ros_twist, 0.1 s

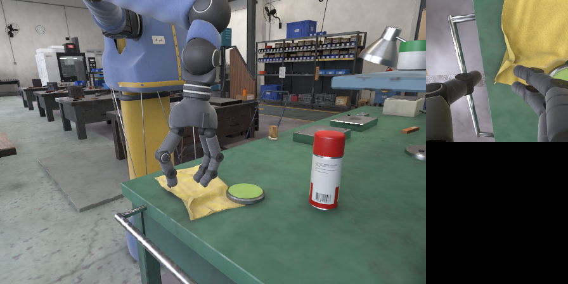R 959 -497 935, -3 -17 -98, 16 97 -17, 52, tips 0 -37 177, 15 36 178, -15 37 178. Camera 1411 -822 1175, -72 64 -28, 67 74 -3

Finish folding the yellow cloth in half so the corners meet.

twist: {linear: {x: -0.079, y: 0.022, z: -0.003}, angular: {x: 0.12, y: 0.06, z: 0.67}}
gripper: {position: 0.043}
thumb: {thumb_x: 0.000, thumb_y: -0.039, thumb_z: -0.009}
index: {index_x: 0.000, index_y: 0.052, index_z: -0.009}
middle: {middle_x: 0.000, middle_y: 0.055, middle_z: -0.009}
